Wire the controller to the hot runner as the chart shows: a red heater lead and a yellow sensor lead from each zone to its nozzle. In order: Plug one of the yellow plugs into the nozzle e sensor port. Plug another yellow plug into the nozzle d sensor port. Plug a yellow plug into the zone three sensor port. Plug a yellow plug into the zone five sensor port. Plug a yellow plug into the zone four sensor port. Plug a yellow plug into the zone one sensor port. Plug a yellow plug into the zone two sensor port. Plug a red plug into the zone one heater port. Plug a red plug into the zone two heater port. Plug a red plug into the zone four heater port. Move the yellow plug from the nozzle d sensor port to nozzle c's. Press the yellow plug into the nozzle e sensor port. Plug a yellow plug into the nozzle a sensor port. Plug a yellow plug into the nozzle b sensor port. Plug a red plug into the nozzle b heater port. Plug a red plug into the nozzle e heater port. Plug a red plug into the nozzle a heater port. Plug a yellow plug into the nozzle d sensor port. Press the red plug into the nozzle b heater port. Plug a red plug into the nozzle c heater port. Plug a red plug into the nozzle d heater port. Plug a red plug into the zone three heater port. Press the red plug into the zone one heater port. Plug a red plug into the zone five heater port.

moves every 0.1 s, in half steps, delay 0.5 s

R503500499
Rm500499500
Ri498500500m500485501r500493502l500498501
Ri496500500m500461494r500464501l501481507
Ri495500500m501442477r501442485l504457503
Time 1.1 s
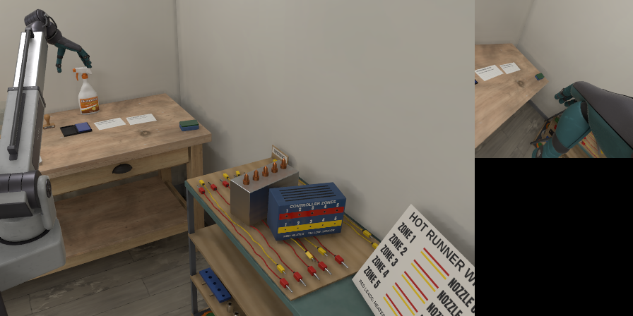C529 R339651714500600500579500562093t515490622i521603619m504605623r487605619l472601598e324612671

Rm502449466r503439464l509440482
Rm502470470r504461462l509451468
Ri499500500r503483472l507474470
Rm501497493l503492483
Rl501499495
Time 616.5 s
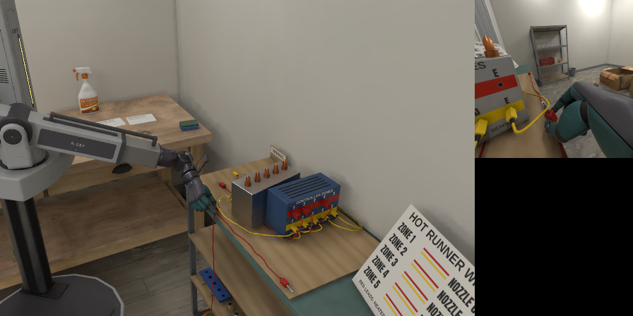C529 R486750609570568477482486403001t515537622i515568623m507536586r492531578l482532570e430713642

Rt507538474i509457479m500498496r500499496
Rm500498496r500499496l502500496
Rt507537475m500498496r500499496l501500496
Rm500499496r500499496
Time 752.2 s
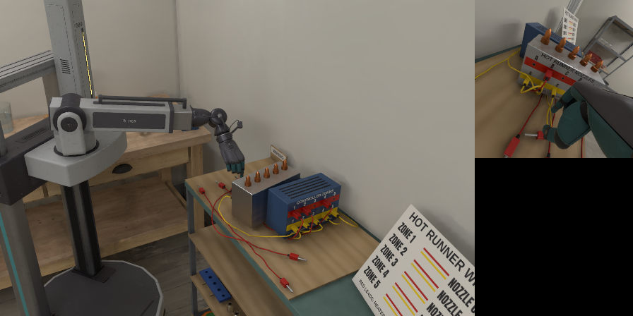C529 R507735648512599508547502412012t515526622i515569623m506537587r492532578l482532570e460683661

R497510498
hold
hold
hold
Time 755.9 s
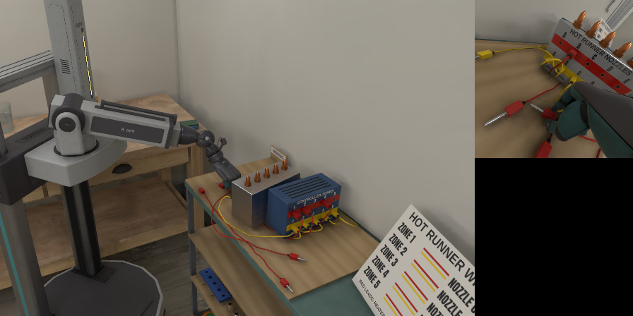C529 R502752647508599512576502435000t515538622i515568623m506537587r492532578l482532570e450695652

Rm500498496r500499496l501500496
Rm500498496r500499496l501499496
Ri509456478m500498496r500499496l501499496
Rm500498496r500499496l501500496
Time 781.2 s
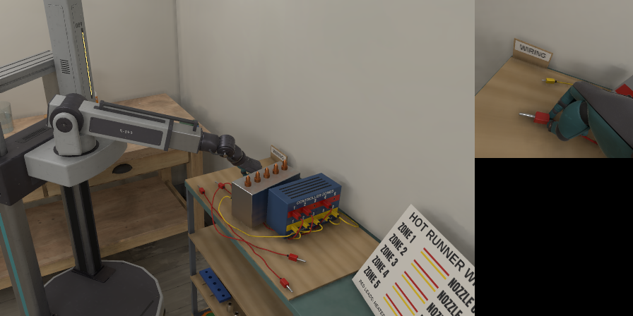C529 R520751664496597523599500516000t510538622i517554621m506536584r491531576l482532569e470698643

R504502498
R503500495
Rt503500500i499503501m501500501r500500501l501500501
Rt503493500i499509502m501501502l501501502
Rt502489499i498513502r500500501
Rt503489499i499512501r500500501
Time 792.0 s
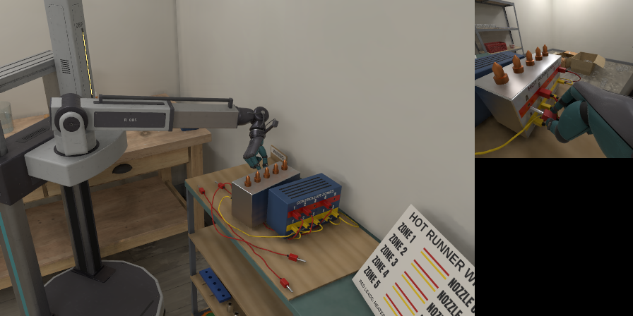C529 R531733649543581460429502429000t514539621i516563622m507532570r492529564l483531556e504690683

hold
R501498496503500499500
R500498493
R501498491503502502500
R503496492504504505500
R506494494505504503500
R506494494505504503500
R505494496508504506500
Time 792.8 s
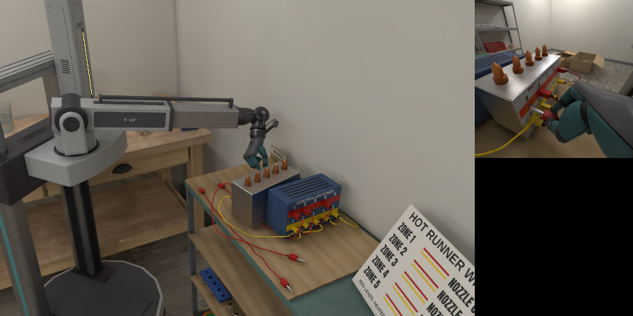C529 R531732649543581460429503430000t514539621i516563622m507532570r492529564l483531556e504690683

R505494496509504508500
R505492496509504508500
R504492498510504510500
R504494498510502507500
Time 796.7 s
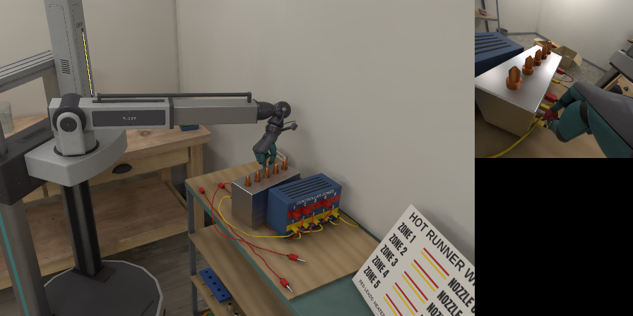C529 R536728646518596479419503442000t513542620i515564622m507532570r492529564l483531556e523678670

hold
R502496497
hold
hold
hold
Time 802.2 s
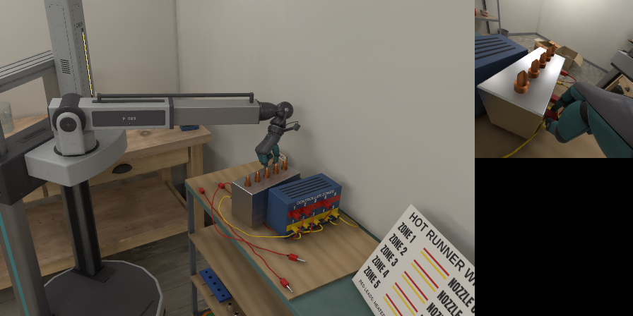C529 R538727644519596479419503441000t516538621i516569623m507532570r492529564l483531556e525678669

R467488538498470499500i500497500
R478494533498466499500i500497500m500501503
R487498530499466502500i500497500m499501503
R495500525499466502500m499501503
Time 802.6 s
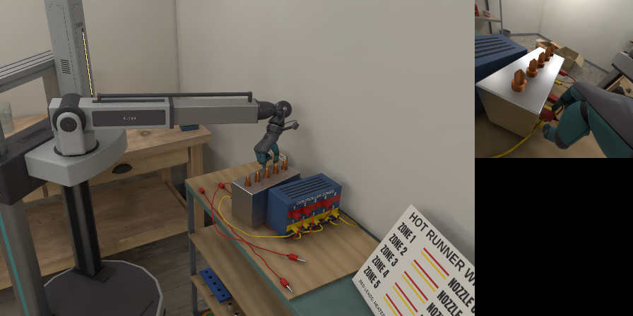C529 R537727645519596480420503440012t515527622i515574623m507534580r491530574l482531565e523678670

R500500524499464502500i500501500m500502504
R504500522500464500500t500502500i500498500
R505502521500466500500t501507498i501492499m500500501r500500499
R507500519498466499500t500499500i499500500m499500500r500501500
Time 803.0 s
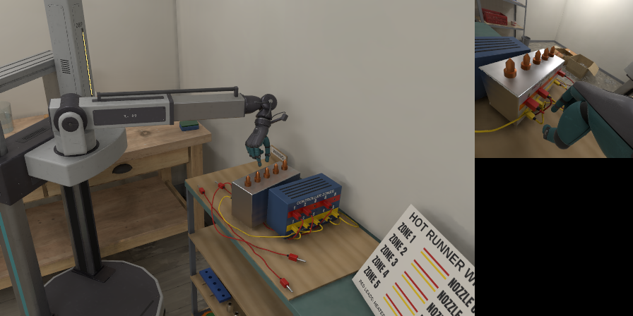C529 R531724655524596483437502422011t515526622i515570623m507535583r491531578l482532570e510676679

R506500516498464499500t499500500i500499500
R504502515500464500500t501512496i502487497m500499498r500499498l501500499
R504502515500464500500t500500501i500499500m501500500r500499500l500500501
R504502515500466500500t500498501i500503500
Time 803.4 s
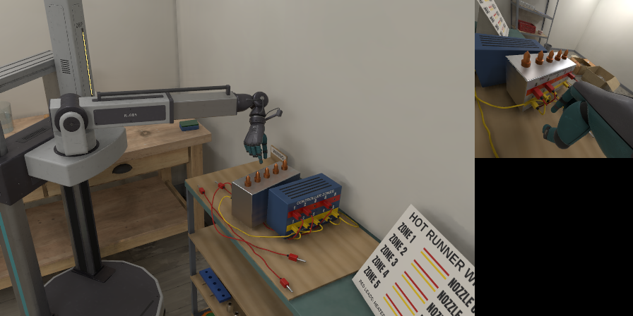C529 R531725661527596490460501408010t515527622i515568623m507536587r491531578l482532570e502676684

R504504512500466500500m500501501
R505506511501466498500
R504506512501464498500
R504506512500464500500
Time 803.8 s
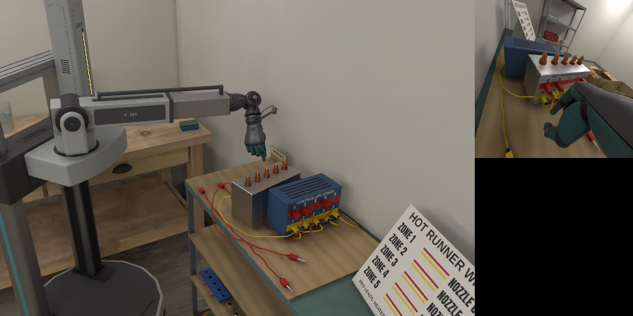C529 R532725665529596496487500401000t516534620i516559622m506536586r491531577l482532569e495677686

R505506511500464500500
R506506509503466499500
R506506509503466499500
R506508509500464500500
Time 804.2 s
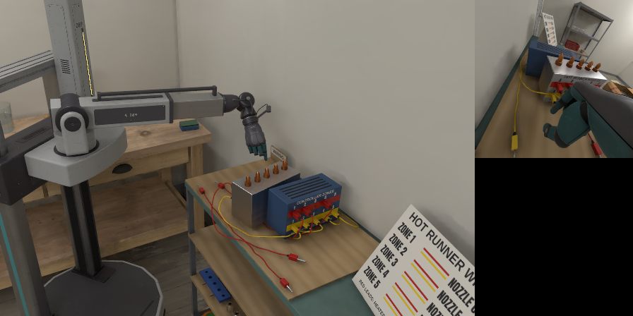C529 R533726668529596503510500400007t515529622i516566623m506536587r491531578l482532571e489677685

R507508507500464500500
R508506506501466498500
R508506503501466498500
R504504501501476498500
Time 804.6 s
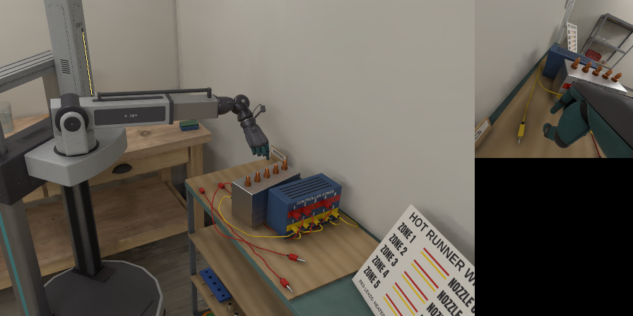C529 R534727672527596512539500408008t515529622i516566623m506537587r491531578l482532571e484679682

R503502499
hold
hold
R504504501502484501500
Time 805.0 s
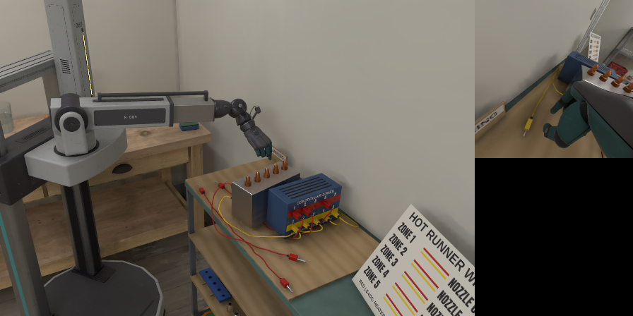C529 R536729674523596518562500422008t515529622i516566623m506537587r491531578l482532571e481680677

R508508503501470503500
R511508502501464503500
R511508502502464501500
R511510502502466501500
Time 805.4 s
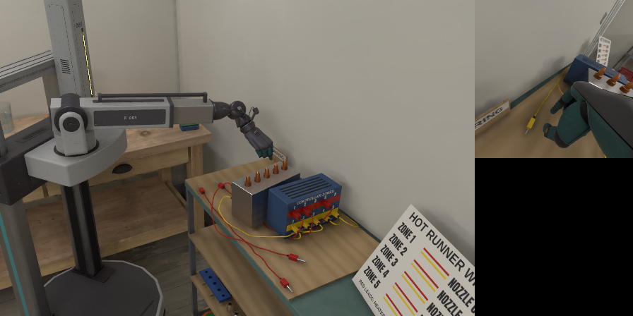C529 R536730675522596520568500427008t515529622i516566623m506537587r491531578l482532571e480681675

R511512502502466501500
R509512504502464501500
R509510501502464501500
R509510501502464501500
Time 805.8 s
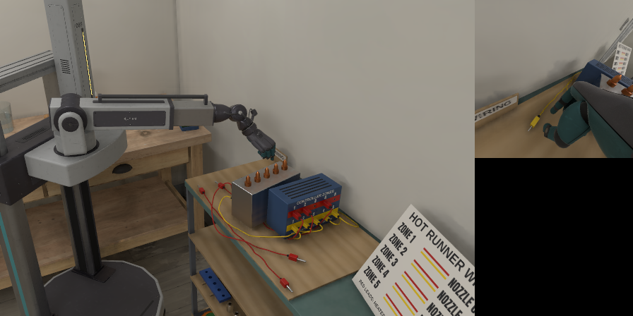C529 R538731676515596524582501443008t515529622i516566623m506537587r491531578l482532571e481682671

R508510503502464501500
R508512503502466501500
R508512503502466501500
R509512501502464501500
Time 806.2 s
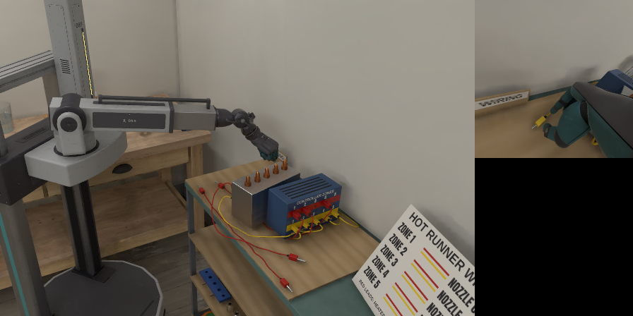C529 R539734677507596527594502467008t515529622i516566623m506537587r491531578l482532571e483684665

R507512500502464501500
R507514500502464501500
R508514498502464501500
R510514500499466502500
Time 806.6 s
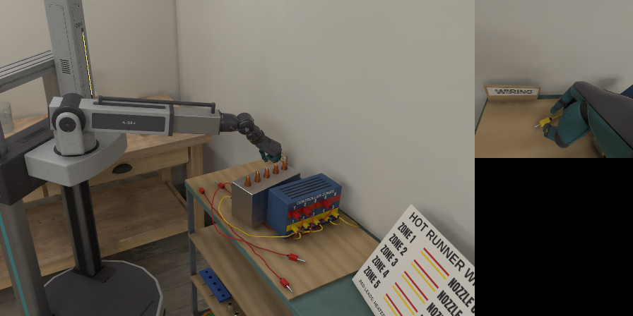C529 R541737678499596529600503493008t515529622i516566623m506537587r491531578l482532571e488686659

R508514498499466502500
R509514497500464500500
R511514495502464501500
R511514495501466503500
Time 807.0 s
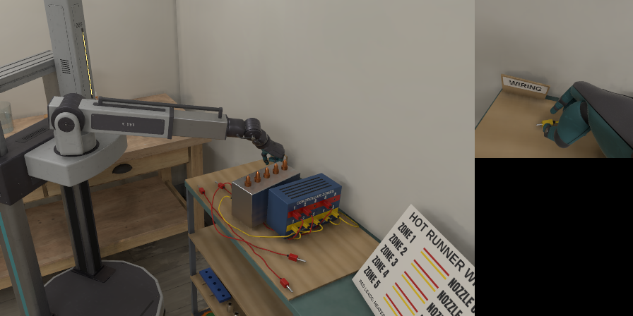C529 R542740679490596528598504521008t515529622i516566623m506537587r491531578l482532571e495688653

R511514495499466502500
R508512496500472500500
R505508496502482501500
R502504497
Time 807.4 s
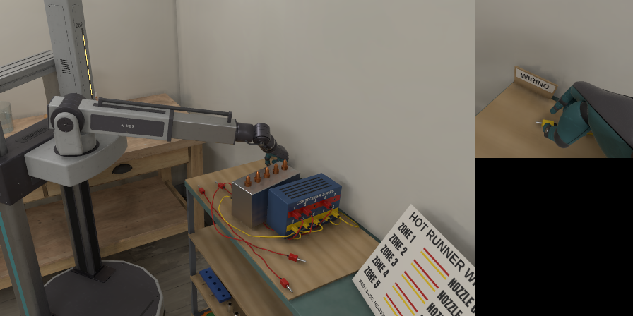C529 R544743679483596523589505546008t515529622i516566623m506537587r491531578l482532571e503691649

R501502498500498500500
hold
hold
hold
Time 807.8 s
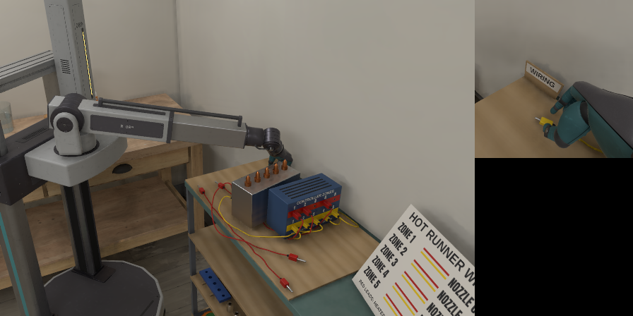C529 R545746678478596519576505565008t515529622i516566623m506537587r491531578l482532571e512694647

R499504497
R498508499500498500500
R498510499
R498510499
R499510497
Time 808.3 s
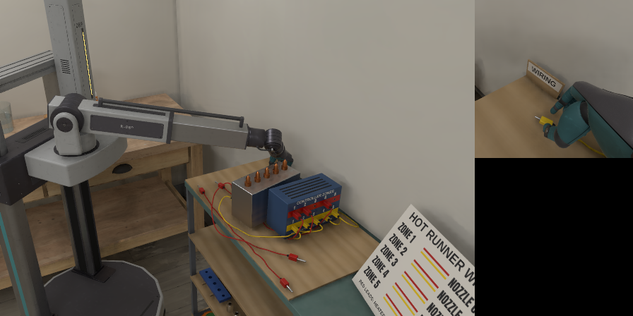C529 R546747678477596518575505566008t515529622i516566623m506537587r491531578l482532571e514694646

R499510497
R499510497
R499510497
R501508498
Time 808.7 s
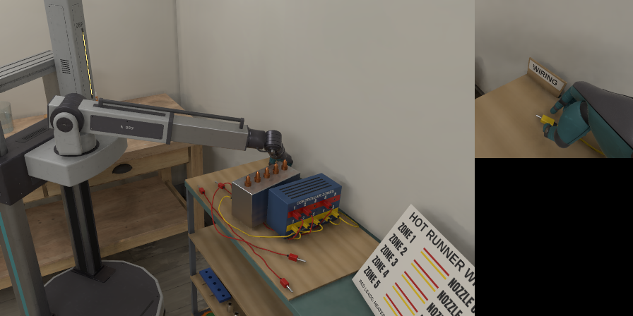C529 R545748678477596518574506567008t515529622i516566623m506537587r491531578l482532571e514696646

R501506498
hold
hold
hold
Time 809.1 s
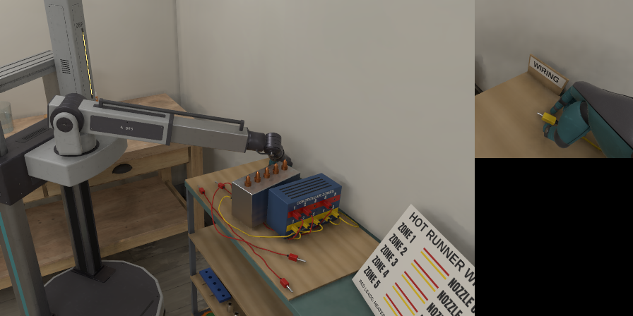C529 R545751678477596518574505567008t515529622i516566623m506537587r491531578l482532571e514698646

Rt500501500i500499500
Rt500504500i500496499
Rt500505500i500495499
Rt500505500i500497500
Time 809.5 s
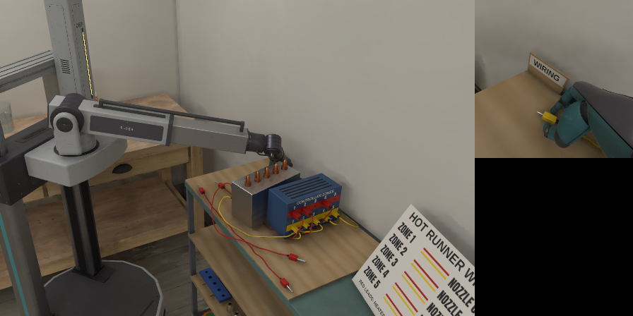C529 R545752678477596518574505567008t515529622i516566623m506537587r491531578l482532571e514699646

Rt500504500i500502500
Rt500504500i500502500
Rt499504500i500498500
Rt500504500i500499500
Rt500505500i500501500
Rt500506500i500499500
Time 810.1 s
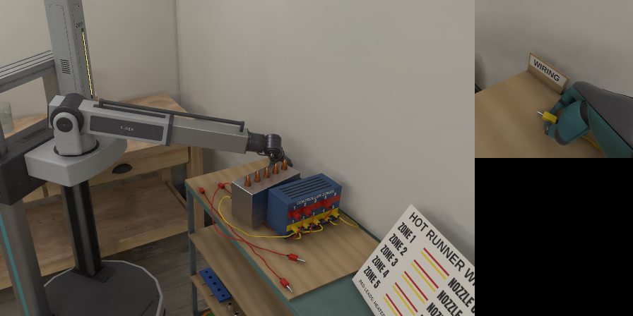C529 R545752678477596518574505567002t515533622i516562622m506537587r491531578l482532571e514699646

Rt500506499i501496499
Rt500501499
Rt501513495i502490498m500499499r500500499l501500499
Rt503529485i504474491m500498496r500499497l501500497
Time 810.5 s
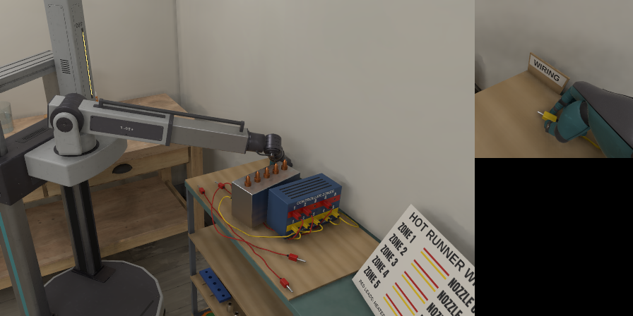C529 R545752678477596518574506567000t515536623i516563622m506537587r491531578l482532571e514699646

Rt506542473i507461480r500499496l502499496
Rt507541472i508459478m500498496r500499496l502499496
Rt505535480i505465484m500498496r500499496l502500496
R498496499502504501500t504527486i504473490m500498496r500499496l501500496
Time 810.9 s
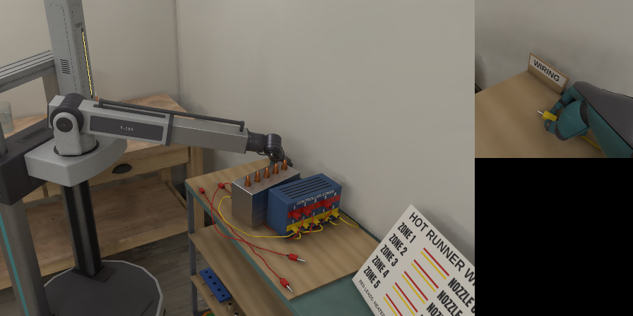C529 R545752678477596518574506567000t516537623i516562622m506537587r491531578l482532571e514699646

R497488501502512501500t503522490i503480493m501498496r500499496l501499496
R496478502503520499500m501498496r500499496l501499496
R494470501503528499500m501499496r500499496l501500496
R494470501503534499500m500499496r500499496l500500497
